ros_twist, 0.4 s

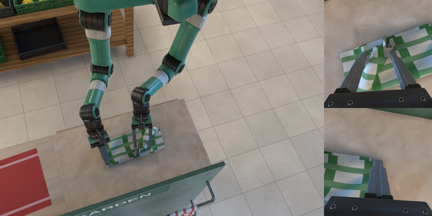R 391 -270 1158, 64 11 -76, 16 -99 0, 0. L 350 -102 1169, 52 -7 -85, -15 -99 0, 56. Base. Camera 810 -250 2488, -41 19 -89, 27 96 8

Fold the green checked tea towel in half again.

right_twist: {linear: {x: 0.000, y: 0.000, z: 0.000}, angular: {x: 0.00, y: 0.00, z: 0.00}}
right_gripper: {position: 0.000}
left_twist: {linear: {x: 0.077, y: 0.007, z: 0.051}, angular: {x: 0.08, y: 0.18, z: 0.45}}
left_gripper: {position: 0.070}
cmd_vel: {linear: {x: 0.000, y: 0.000}, angular: {z: 0.000}}
